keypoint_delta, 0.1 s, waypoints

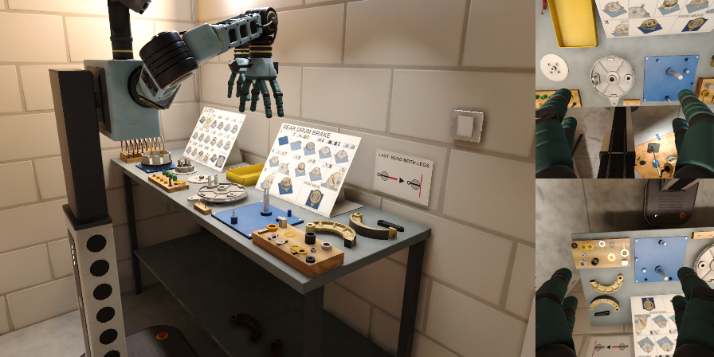R -19 132 1077, 0 100 0, -57 0 82, 112, tips 19 -66 131, 19 66 131, -19 66 131, -19 -66 131. L -90 131 1483, 0 100 0, 57 0 -82, 112, tips 19 66 131, 19 -66 131, -19 -66 131, -19 66 131. Base. Camera 527, 0 29 96, 100 0 0

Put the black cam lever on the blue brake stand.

R499500500500499500500499500 L499500500500499499500499499 B535450500
